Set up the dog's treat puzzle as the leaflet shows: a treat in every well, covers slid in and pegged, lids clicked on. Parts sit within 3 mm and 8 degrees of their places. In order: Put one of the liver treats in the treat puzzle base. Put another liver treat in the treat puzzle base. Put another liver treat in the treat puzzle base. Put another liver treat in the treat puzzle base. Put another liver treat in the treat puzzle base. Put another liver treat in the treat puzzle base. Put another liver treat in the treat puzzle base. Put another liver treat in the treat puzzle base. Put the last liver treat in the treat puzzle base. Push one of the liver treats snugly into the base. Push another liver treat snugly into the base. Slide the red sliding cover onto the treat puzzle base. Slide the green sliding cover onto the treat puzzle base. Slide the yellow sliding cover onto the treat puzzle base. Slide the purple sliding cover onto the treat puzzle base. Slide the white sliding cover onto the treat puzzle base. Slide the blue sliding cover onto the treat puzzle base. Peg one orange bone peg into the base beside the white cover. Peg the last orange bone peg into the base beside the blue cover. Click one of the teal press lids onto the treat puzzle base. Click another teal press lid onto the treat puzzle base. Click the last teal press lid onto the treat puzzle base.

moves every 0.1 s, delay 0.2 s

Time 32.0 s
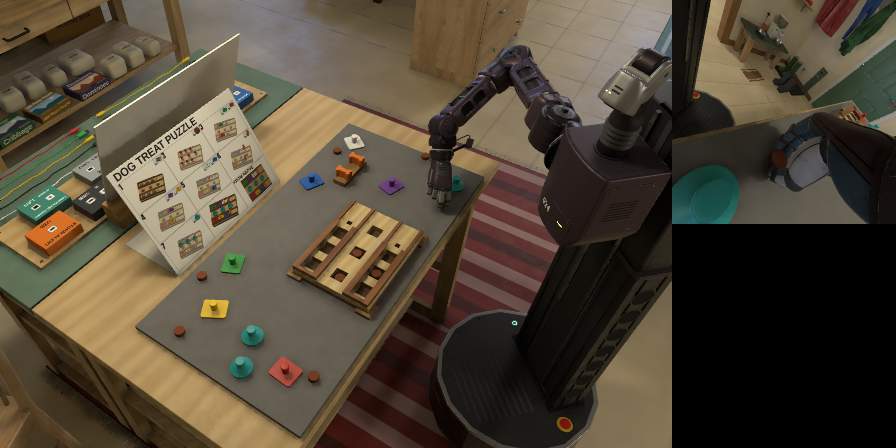C547 R576769528500600500494500400019t513523604i520555605m505554605r491534554l482533548e622703587

R480472483500508500500r500500498l500500498
R469477471500509500500r500500498l500500498
R462486463500510499500
R458496459499511499500t500512497r500500498l500500498
R458501457499511500500
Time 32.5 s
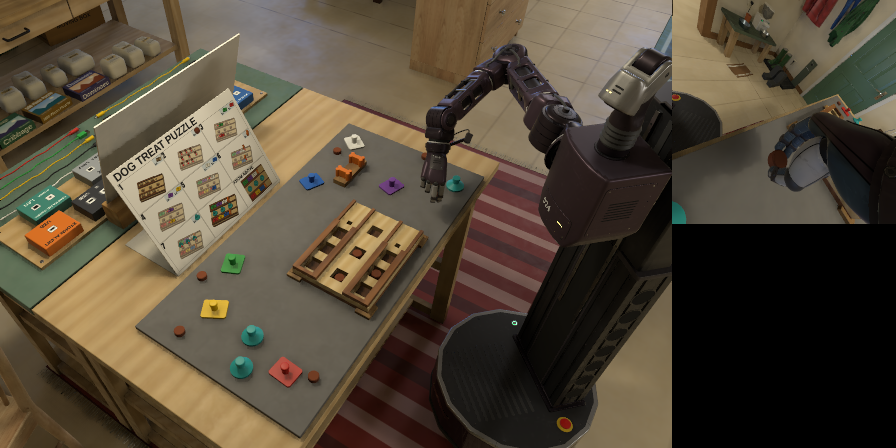C547 R568757520499600501483501402019t513523604i520555605m505554605r492534551l482533545e617702587

R460502456499511501500r500501498l500501499
R462501456500512501500
R463501455500512500500e447490470
R463501454499513500500e448491463
R466502452499513501500r500501499l500501499
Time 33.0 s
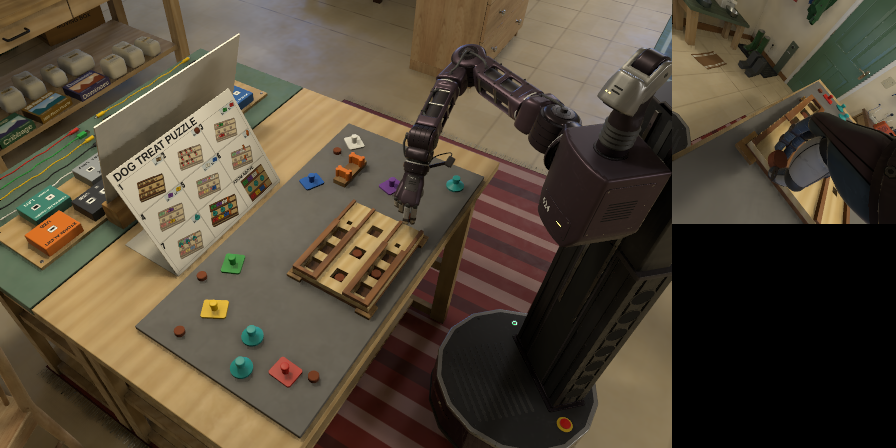C547 R550757498500600501464501407019t512523604i520555605m505554605r492535548l482534544e587698578

R471504452499513501500
R478507460500511501500
R486512475500507500500
R492513489500504500500
R496511498
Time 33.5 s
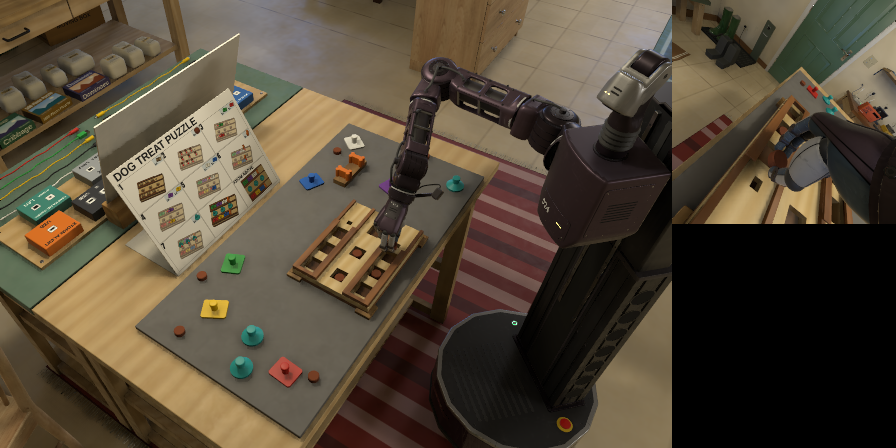C547 R537758476500600501447501415019t512523604i520555605m505554605r492536547l482535543e565696560

hold
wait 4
R498502502
hold
hold
hold
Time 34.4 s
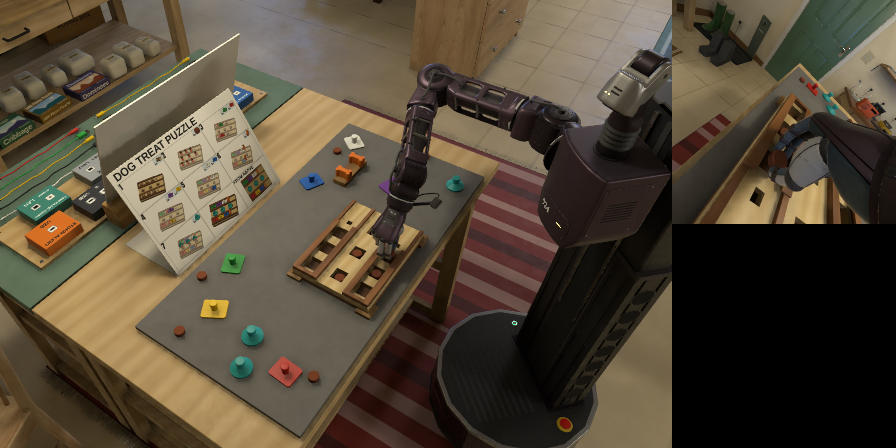C547 R537761474500600500445500417019t512523604i520555605m505554605r492536547l482535543e563699557

R498503501
R497505500t500509498i499496499m500495498
Rt500503500i500499500m500498500
R498504500t500499500i500501500m500501500
Rt500497500i500503500m500503500
R499501502t500501500i500500499m500500499
R499494507t500499500i500502500m500502500
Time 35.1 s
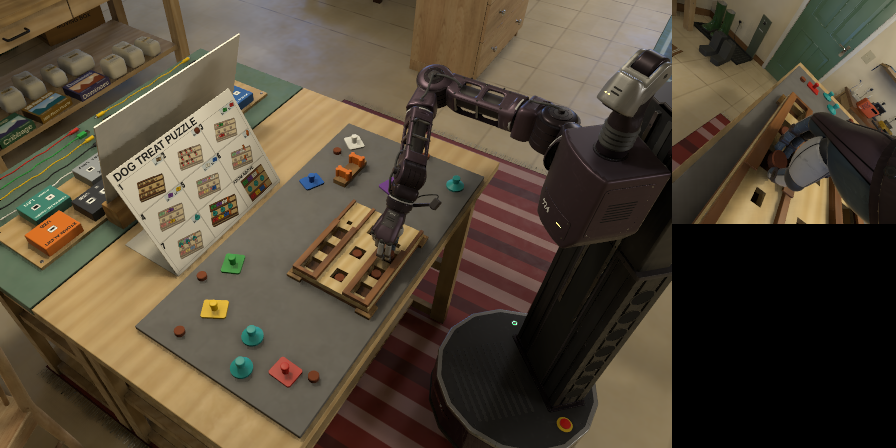C547 R536762474500600500445500417021t512522604i520555605m505555606r492536547l482535543e563699556

R502488515t500491500i500510501m500511500r500499502l500500501
R508487530i500510501r500499503l501498504
R515492545i500507500r500499503l500499503
R518496555i500503500r500499505l500498504
R518499558l500499503
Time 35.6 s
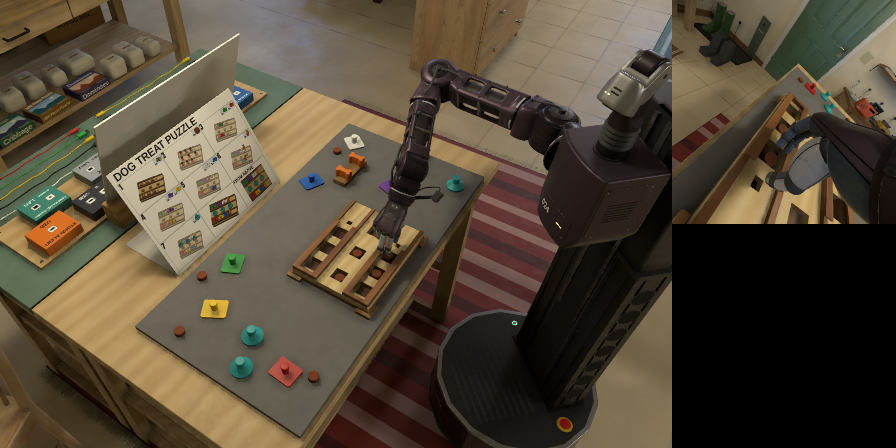C547 R538758479500600500445500417037t512515604i520564605m505564606r492535549l482535544e567698561

R516500559r500500504l501499503
R516501559r500500502
R517502558l500500501
R518502557l500500501
R517502558
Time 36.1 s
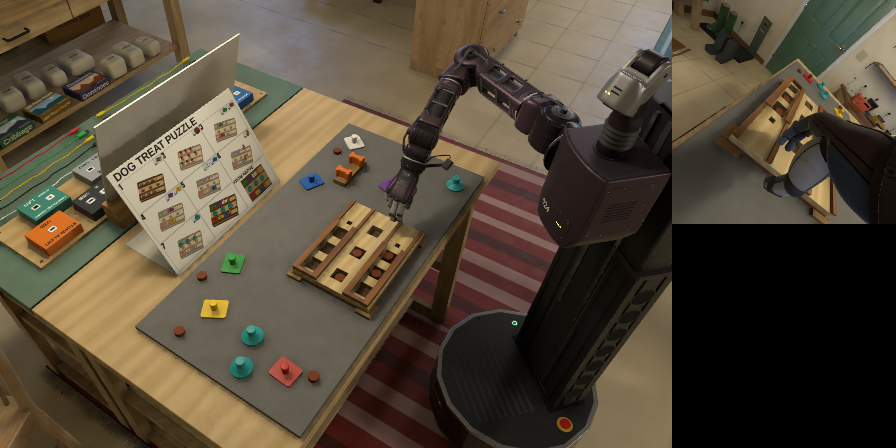C547 R548757506500600500445500417043t512512604i520567605m505567605r492534555l482533549e592699581

R517502559e567510510
R518502560e566513505
R519502558e561513500
R518502558e556510497
R517501559e549510494
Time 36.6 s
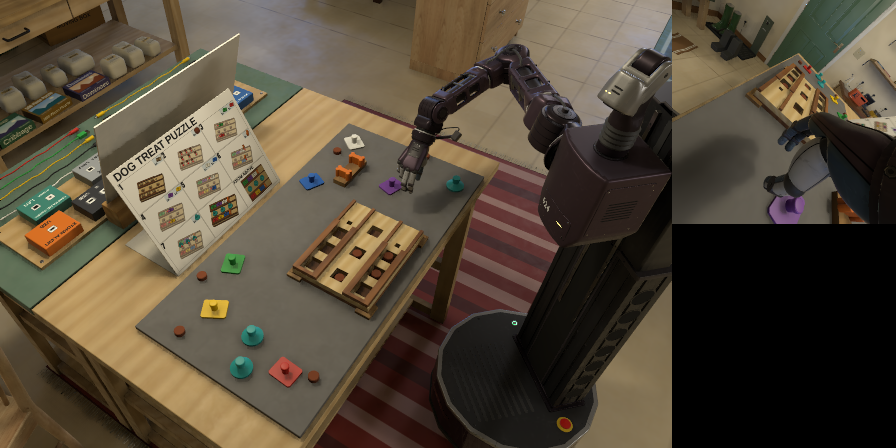C547 R558756537500600500445500417043t512512604i520567605m505567605r492534555l482533550e626704587

R516502560
R516505560
R516509559
R514513554
R509519539
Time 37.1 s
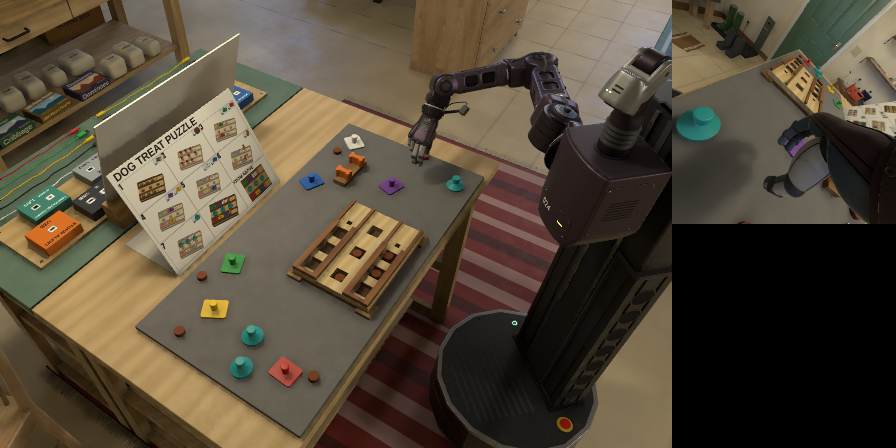C547 R566756562500600500445500417043t512512604i520567605m505567605r492534555l482533550e639707586

R504522522e513508496
R500517509
hold
R498503502
hold
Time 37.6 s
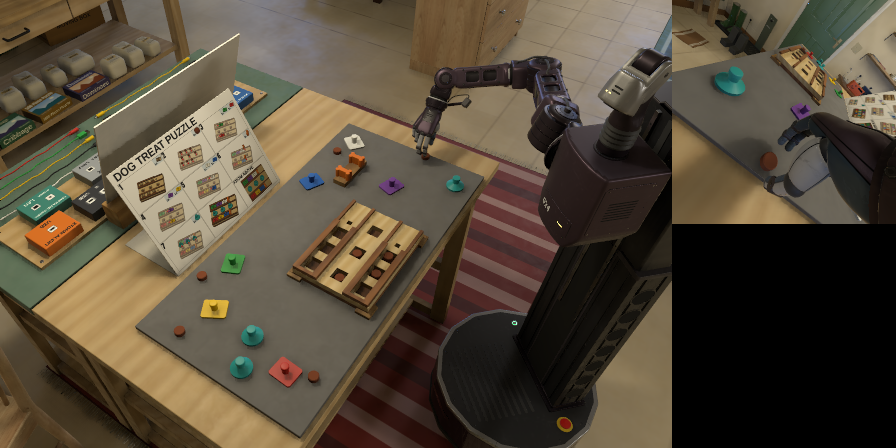C547 R571763577500600500445500416043t512512604i520567605m505567605r492534555l482533550e641710585

hold
R499506501
R499511501
R499514501
R498514500t501506500i500494500m500494500
R498511500t501512500i500488500m500488500
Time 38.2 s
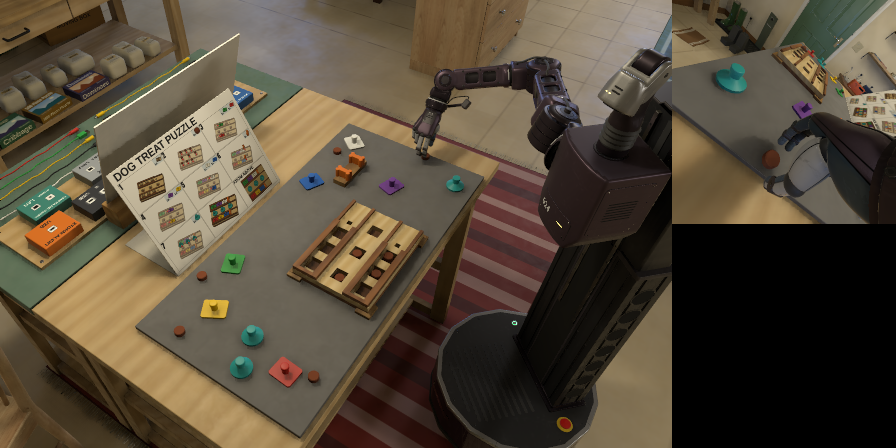C547 R571765578500600501445501417043t512512604i520567605m505567605r492534555l482533550e641710585

R498508500t500512500i500488500m500488500
Rt500511500i500494500m500494500
Rt500503500i500494500m500494500
Ri500497499m500498499
Rt501507497i499495498m500495497r500500498l500501498
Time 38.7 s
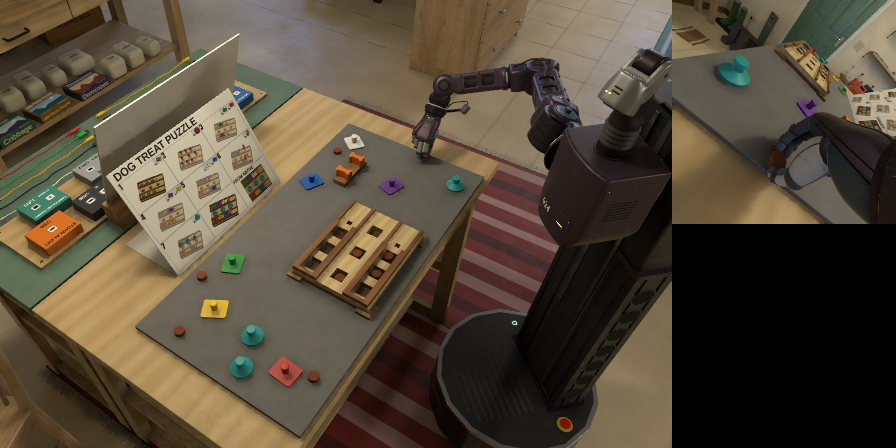C547 R571768577500600501445501417021t513522605i520556606m505556606r492534555l482533550e640711585

Rt501513496i499494498m500494497l501500498
R498501501m500495498r500500497l501500498
R498492500t501513496i499493498m500494498l501500498
R496481496r500500498
R490472485r500500498l500500498
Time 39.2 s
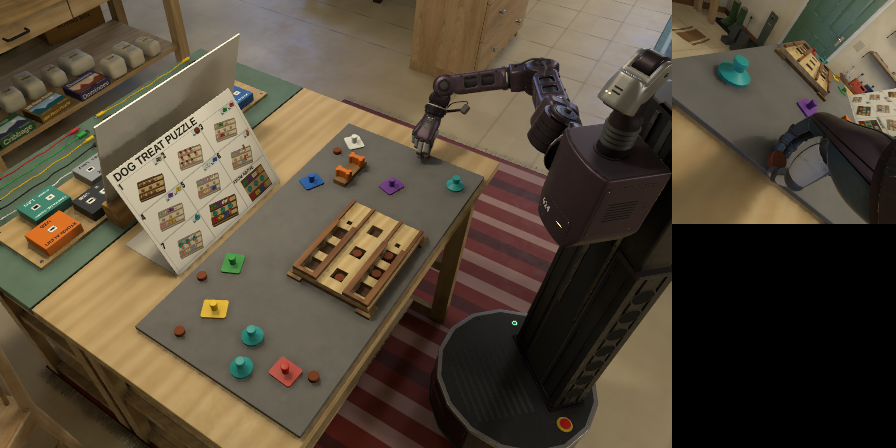C547 R571768577500600501445501417019t513523604i520554605m505554605r492534553l483533548e640711585

R482472473
R476481461r500500498l500500498
R472491454
R471498450r500500498l500501498e485495503
R471501448e480496503
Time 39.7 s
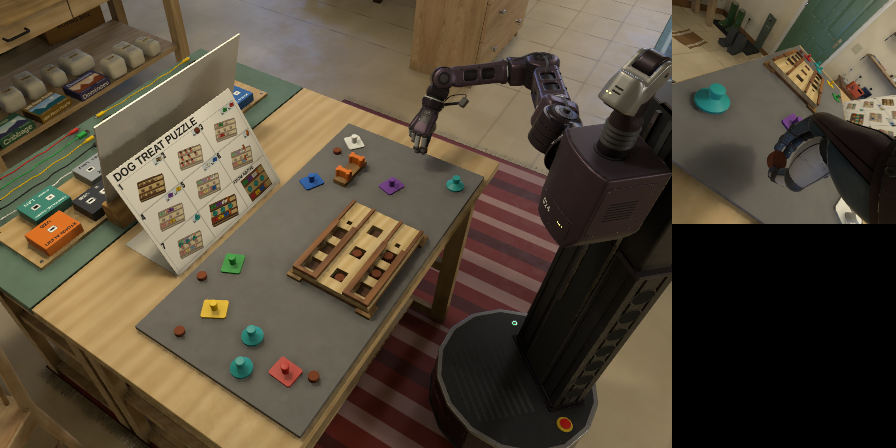C547 R566757567500600501445501417018t513523604i520554605m505554605r492534550l482533545e638707586

R471501447e473494502
R471502446r500501499l500501499e466493500
R471502447
R470504448
R470504448
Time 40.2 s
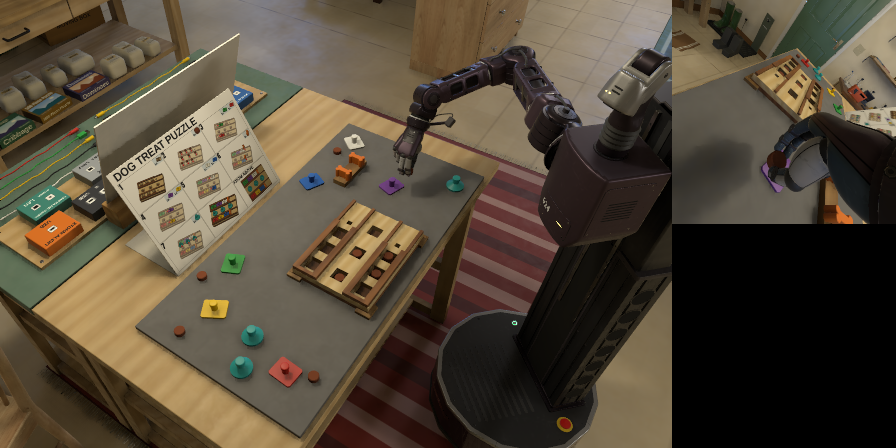C547 R553756542501600501445501417018t513523604i520554605m505554605r492534548l482534543e620703587

R470503447t502513497r499501499
R471502447
R471502448
R471503450
R472505454
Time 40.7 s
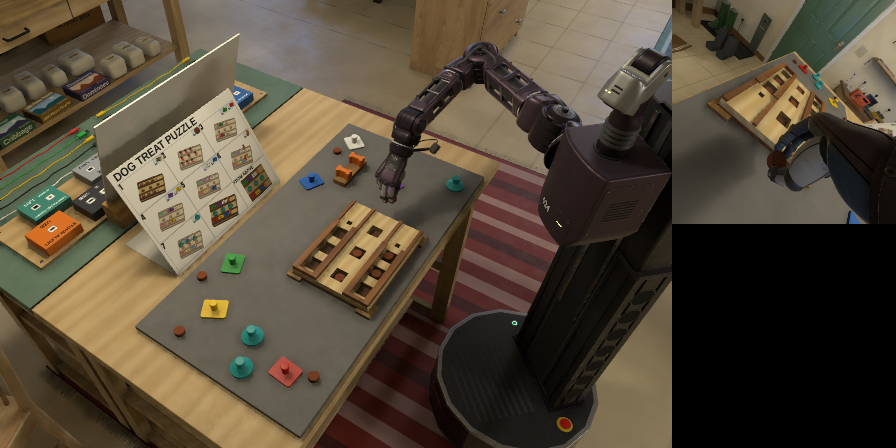C547 R539756515501600501445501416018t513523604i520554605m505554605r491535547l482535543e593698581

R479510468
R486514483
R493513495e494499494
R496508500e499496498
R497504502
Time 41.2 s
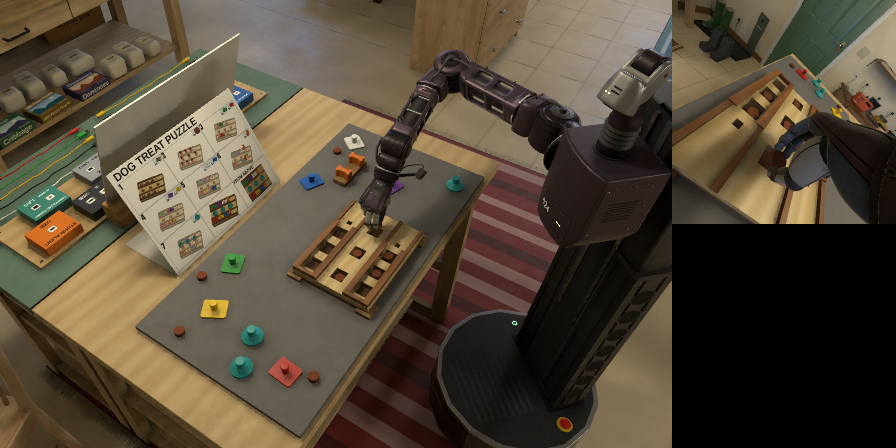C547 R530759496501600501445501417018t513523604i520554605m505554605r491535547l482535543e574697569

hold
hold
R496504501
R496506500t501510498i499495499m500496499r500501500
R496506500t500503500i500498500m500499500
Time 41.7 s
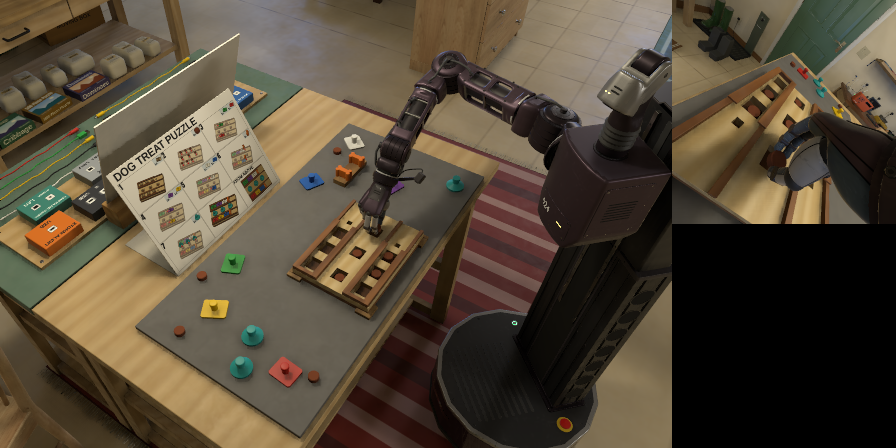C547 R529761495500600500445500417018t513523604i520554605m505554605r491535547l482535543e573697568

Rt500499500i500501500m500501500r500499500
R497503502t500497500i500503500m500503500r500499500
R497501503t500501500i500500499m500500499
R496493506500503500500t500499500i500501500m500501500
R495485512500506500500t500491500i500510500m500510500r500500501l500499502
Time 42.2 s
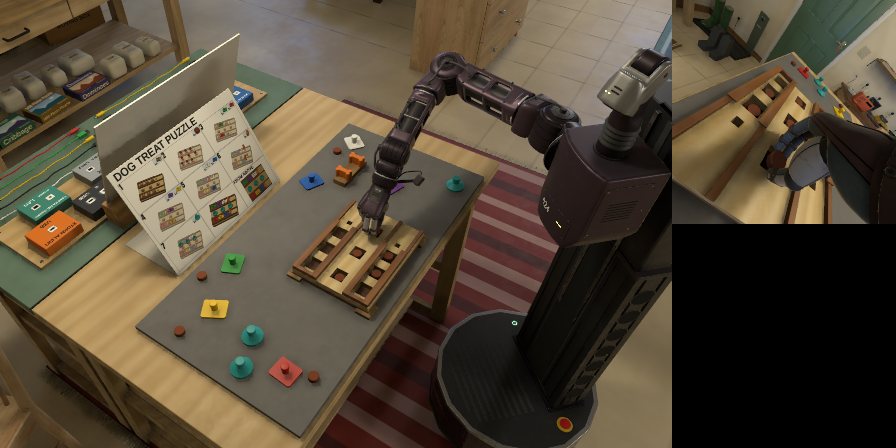C547 R529762495500600500445500417022t513521605i520556606m505556605r491535547l482535543e572697567

R491484527500510500500i500511500m500511500r500499505l500498504
R487489542500514500500r500499504l500499503
R483496553500517499500
R482500557500518499500r500500502l500500501
R481502557500518499500
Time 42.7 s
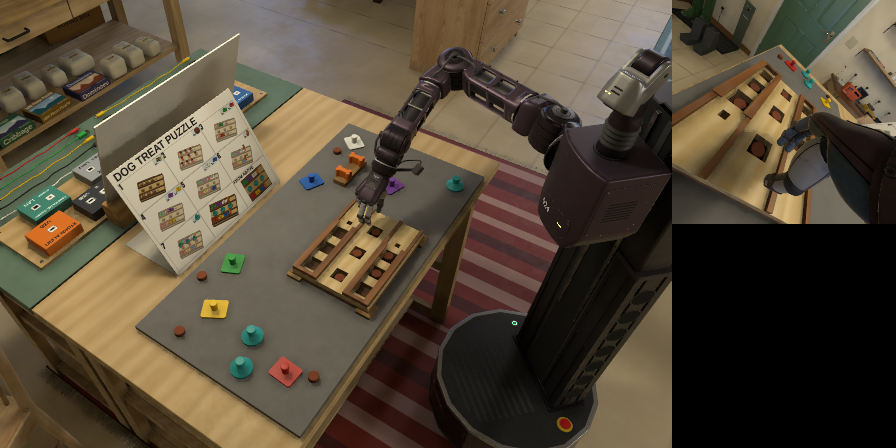C547 R526756504499600500435500424040t513513605i520566605m505566605r492534551l482533546e578696572

R481502558500518500500r500500502l501500501
R482502557500518500500r500500502l501500501
R483502558500518500500l500500501
R484502558500518500500r500500502l500500501
R484503558500518500500l500500501
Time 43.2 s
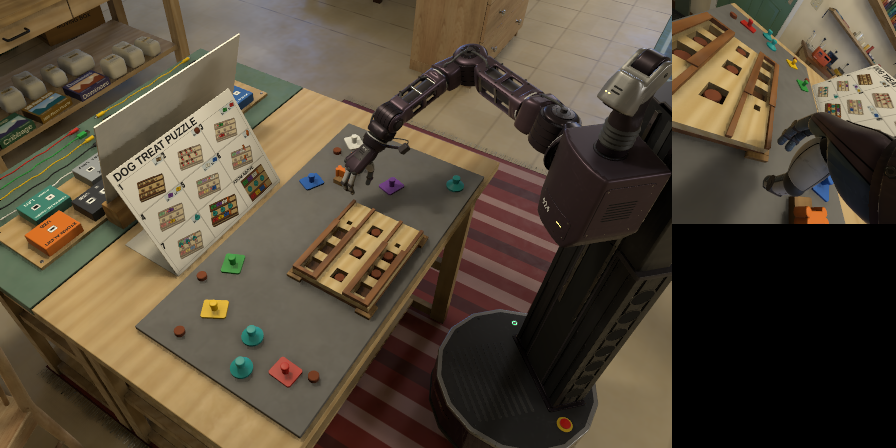C547 R519756531500600500415500447042t513512605i520567605m505567605r492534553l482533547e589698579

R483503559501518500500l500500501
R482502559501518499500l500500501
R483503558501518499500
R484505559500518500500l501500501
R484512556500517500500e503498502
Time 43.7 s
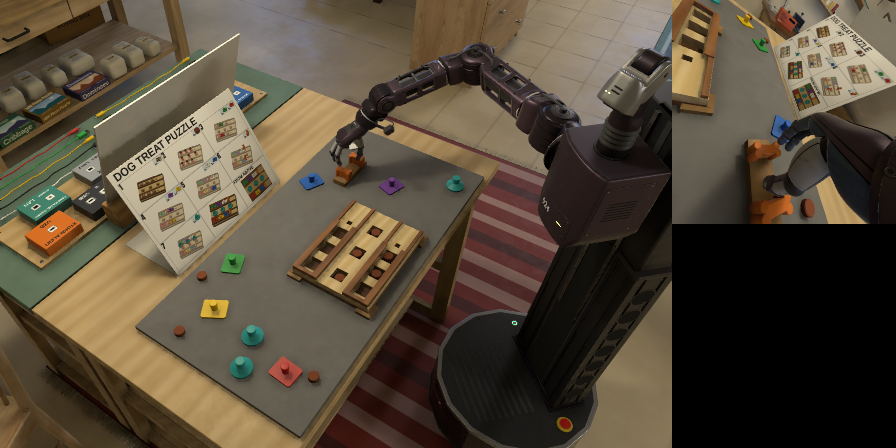C547 R512756558500600500403500475042t513512605i520567605m505567605r492534555l482533549e593699581

R485518550500516500500e498499500
R489523534501513500500e498500500
R493524519501509500500e503501502
R496518508
hold
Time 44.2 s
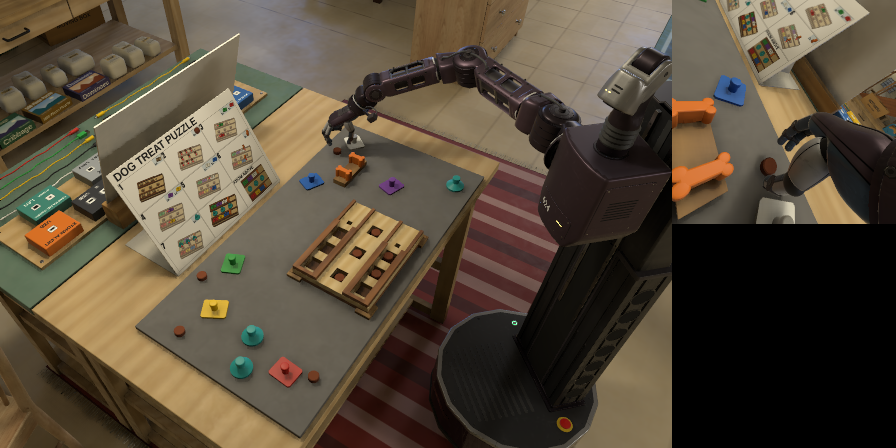C547 R506760581500600500400500503042t513512605i520567605m505567605r492534555l482533550e589699579

hold
hold
hold
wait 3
R496504503
hold
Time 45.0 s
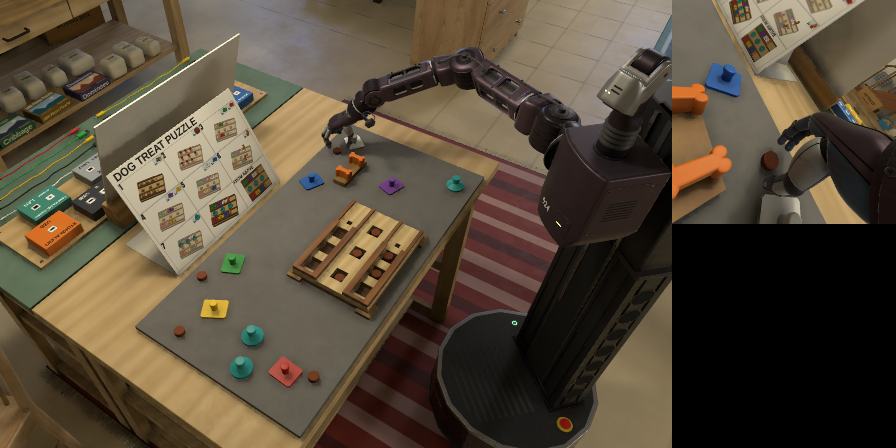C547 R506764582500600501400500506042t513512605i520567605m505567605r492534555l482533550e587700578

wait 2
R497506503
R497510503
R497513503500500499500
R497513504t500506500i499494500m500495500
R497511504t500512500i499488500m500489500
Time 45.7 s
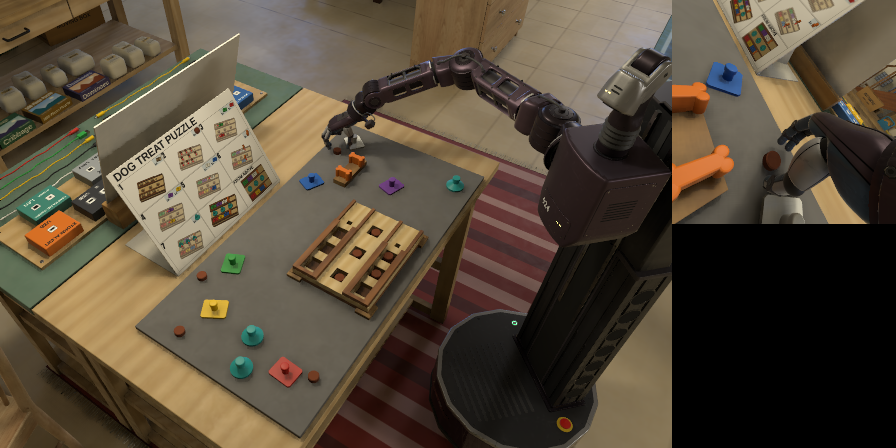C547 R506766582500600501400500506042t513512605i520567605m505567605r492534555l482533550e587700578

R497508504t500512500i500488500m500488500
R496505504
Rt500504499i500498500m500498500
Rt500509497i499497499m500497498r500500498l500500498
Rt501513496i499495498m500496498
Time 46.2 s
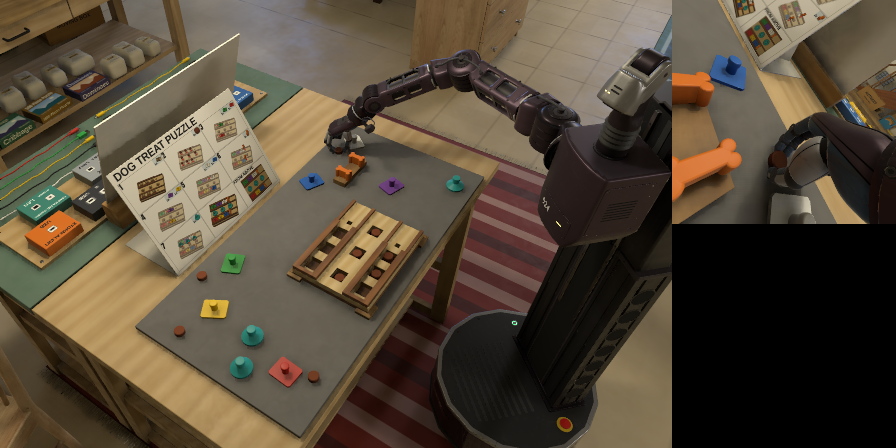C547 R506769582500600501400500506021t513522605i520555605m505556605r492534555l482533550e586701577

Rm500495498r500500497
R496502504t501512497i499493498m500493498l500500498
R496493502500497500500r500500498
R496483498499493500500r500500498l501500498
R497474487499489500500r500500498l501501498
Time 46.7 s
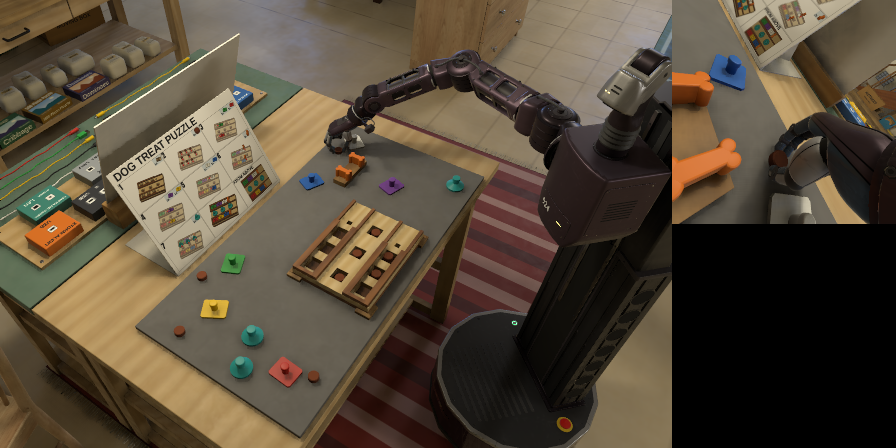C547 R506769582500600501400500506019t513524604i520555605m505556605r492534553l482533547e586701577

R498473473499486499500
R498480458500483499500i499494499r500500498l500500498
R498491448500482499500
R497499443500481499500
R497501441499481500500r500501499l500501499
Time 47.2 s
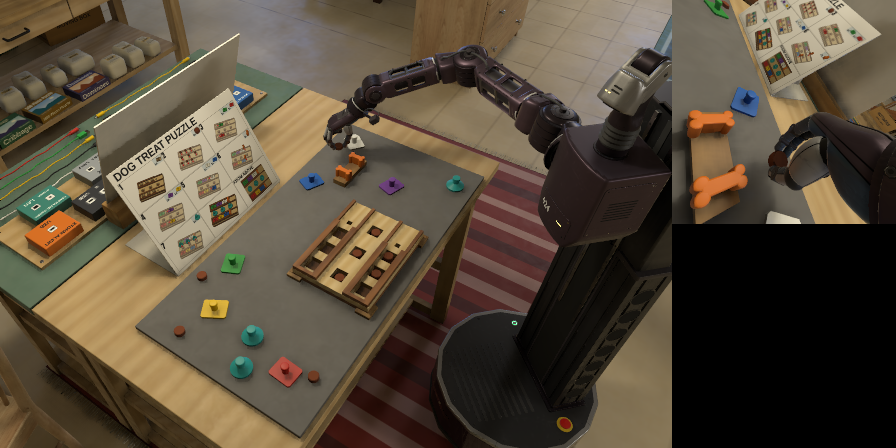C547 R506757572500600501401500488018t513524604i520554605m505555605r492534550l483534545e589698579

R498502444499481500500
R500502444499481500500
R500502444499482499500
R498502444499482499500i499494498r500501499
R497502443500482499500
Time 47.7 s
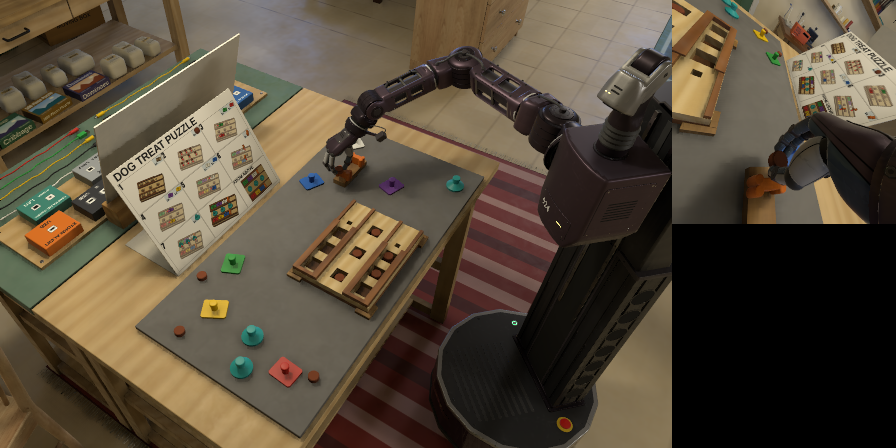C547 R506756543499600501409500458018t513524604i520554605m505555605r492534548l482535543e584698576

R498503443500481499500
R498501442500481500500
R497501444499482500500
R497503446499483500500
R498507451499484499500
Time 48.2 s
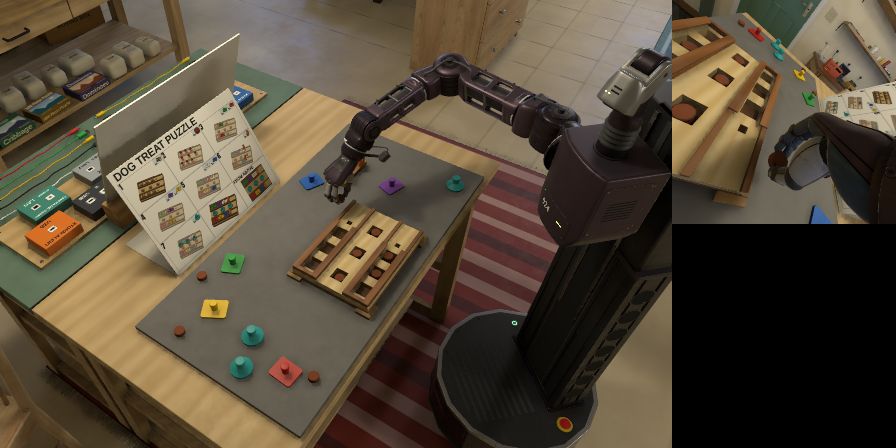C547 R507756515500600501427501432018t513524604i520554605m505555605r492535548l482535543e573699568

R497512465500488500500
R497515481500493500500e488487487
R496512493
R496507500500499500500
hold
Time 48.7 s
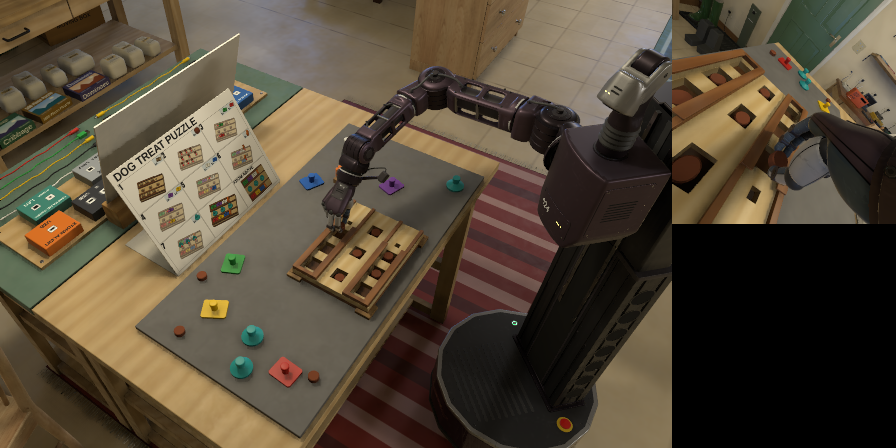C547 R507759494500600501444501417018t513524604i520554605m505555605r492535548l482535543e563701557

hold
hold
R497505502
R498507502t501509498i499496499m500495499r500501499
R497507502t500503500i500499500m500498500r500501500
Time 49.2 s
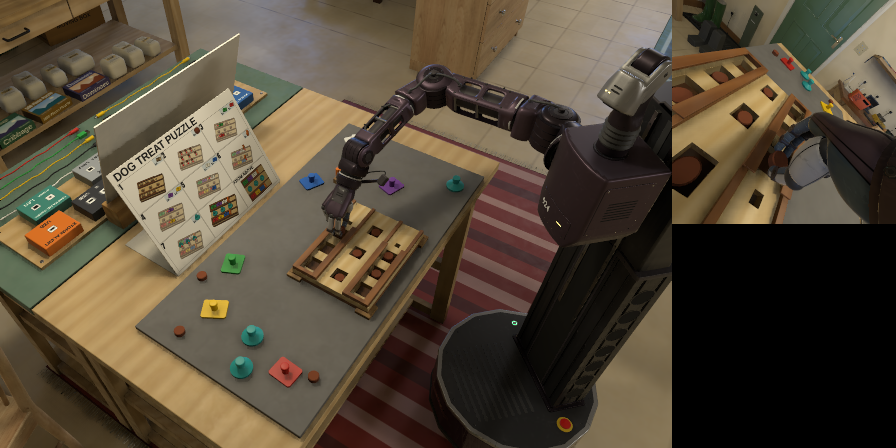C547 R507761493500600501445501417018t513524604i520554605m505555605r492535548l482535543e562699556

R497505502t500499500i500501500m500501500r500499500
Rt500497500i500503500m500503500r500499500
R497501501t500495500i500505500m500505500
R496495501t500493500i500508500m500507500r500500503l500500502
R496489501i500506500m500505500r500499503l500499503
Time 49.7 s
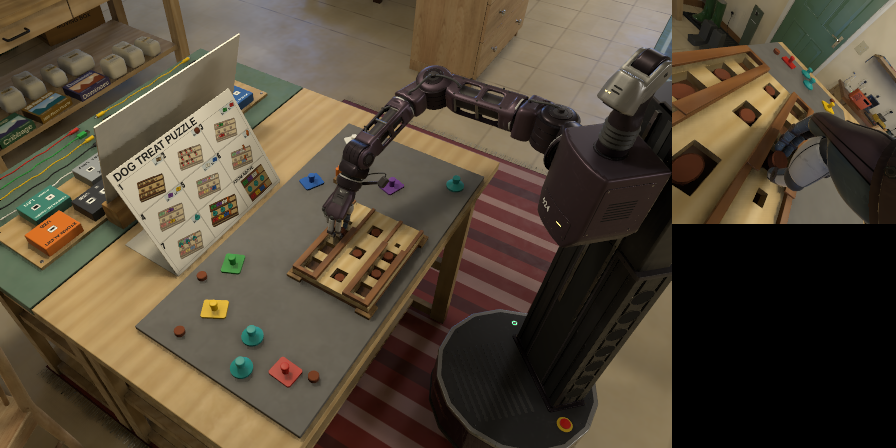C547 R507762494500600501445501417023t513521605i520556605m505558605r492535547l482535543e562700556

R496484502t500497500r500499506l500499505
R496484502l500499504
R496489502
Rr499500502l500499502
hold
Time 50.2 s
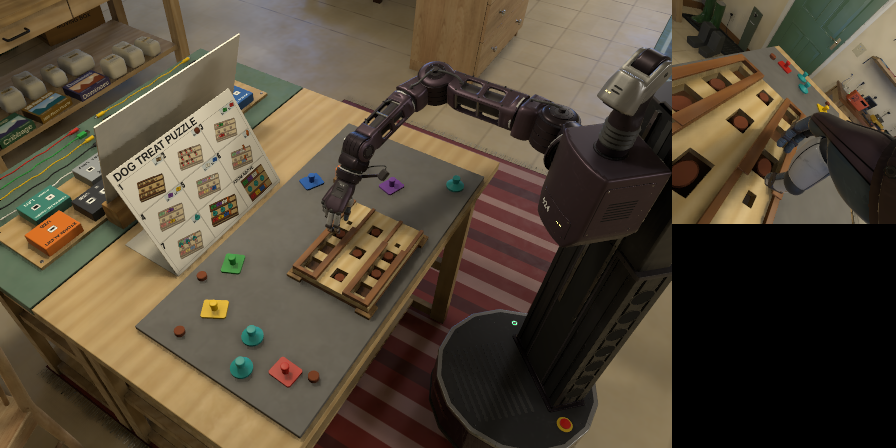C547 R506756494500600501445500417036t512515605i520563605m505563605r492534553l482533548e563697557

hold
R497502501r500500501 B501501500
B506506500
B512512500
B519519500
B525525500
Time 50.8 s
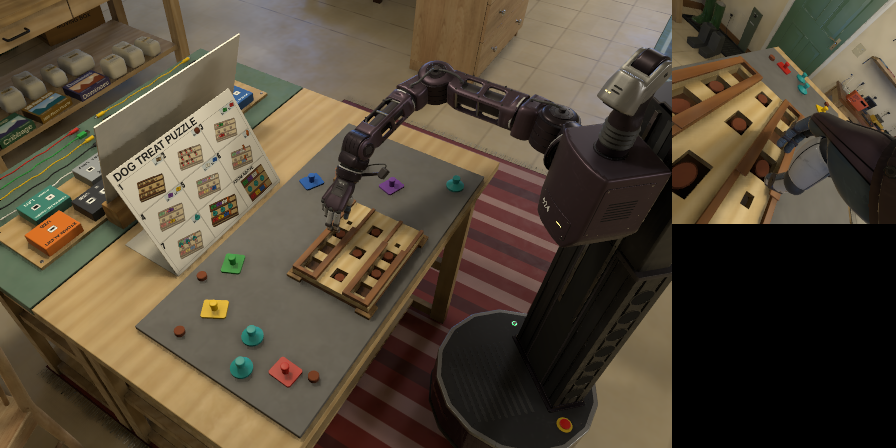C547 R506755493500600501445500417036t512515605i520563605m505563605r491534555l482532550e562697556

B531531500
B536536500
B541541500
B545545500
B548548500
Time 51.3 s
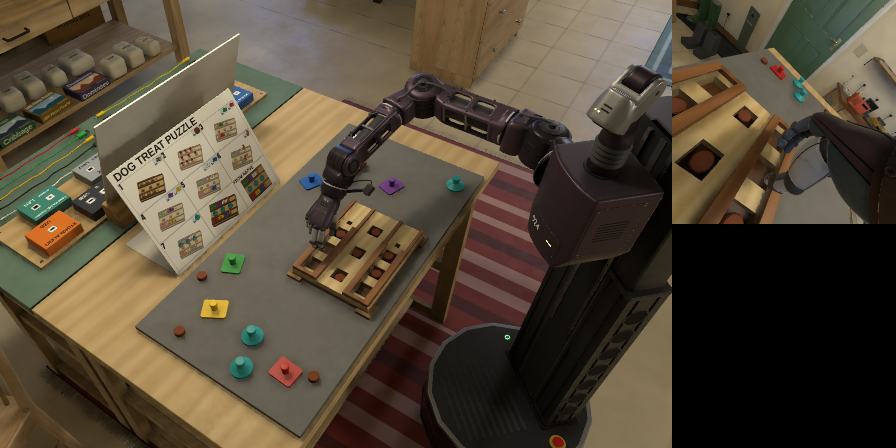C547 R496755477500600501445500417036t512515605i520563605m505563605r491534556l482532550e552697540

B550550500
B552551500
B553553500
B553553500
B552551500
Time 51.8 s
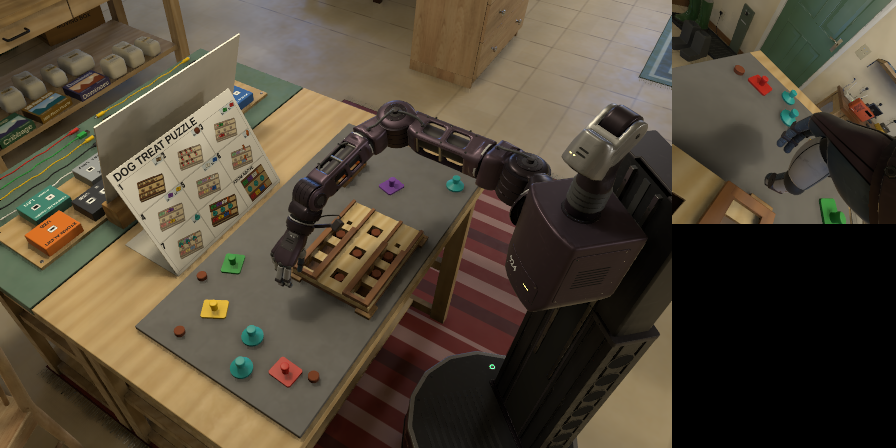C547 R477755448500600501445500417036t512515605i520563605m505563605r491534556l482532550e533697511

B550549499
B547547499
B544544500
B539539500
B534534500
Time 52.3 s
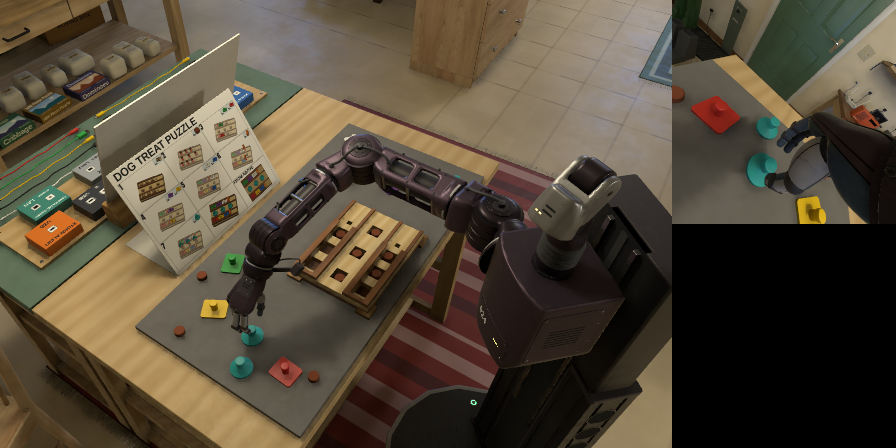C547 R456755418500600501444501417036t512515605i520563605m505563605r491534556l482532550e513697480

B529529500
B523523500
B516517500
B510510500
hold
